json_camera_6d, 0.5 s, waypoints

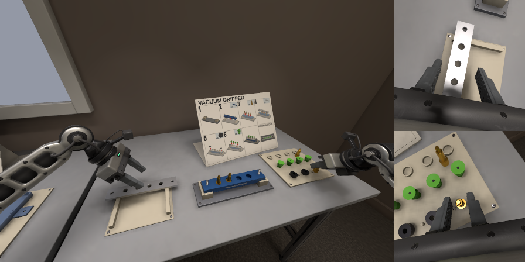R 499 143 538, 1 39 92, 100 1 -2, 27. L -190 153 441, 53 66 54, 24 49 -84, 59. Base. Camera 434, 0 -87 -50
{"right": {"position": [0.499, 0.143, 0.538], "rotation": [0.022, -0.921, 0.390, 1.000, 0.015, -0.021], "gripper": 0.027}, "left": {"position": [-0.190, 0.153, 0.441], "rotation": [0.813, -0.573, -0.102, 0.240, 0.490, -0.838], "gripper": 0.059}, "base": [0.000, 0.000, 0.000]}

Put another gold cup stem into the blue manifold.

{"right": {"position": [0.499, 0.143, 0.538], "rotation": [0.022, -0.921, 0.390, 1.000, 0.015, -0.021], "gripper": 0.000}, "left": {"position": [-0.190, 0.153, 0.441], "rotation": [0.813, -0.573, -0.102, 0.240, 0.490, -0.838], "gripper": 0.059}, "base": [0.000, 0.000, 0.000]}
